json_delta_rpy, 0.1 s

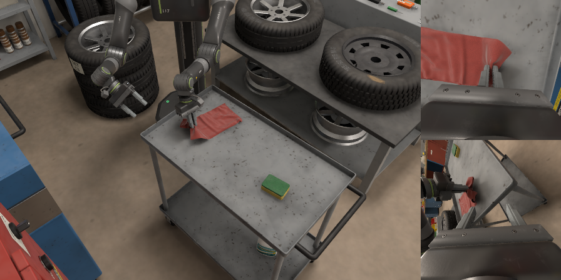R 640 -140 888, 29 73 -62, 26 -68 -68, 70. L 683 102 846, 17 14 -97, 68 -73 1, 8. Camera 1772 280 2001, -65 -6 -76, -6 100 -3

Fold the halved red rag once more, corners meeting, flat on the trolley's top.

{"left": {"position": {"x": -0.5, "y": 0.1, "z": -0.1}, "grip": 0.06}}
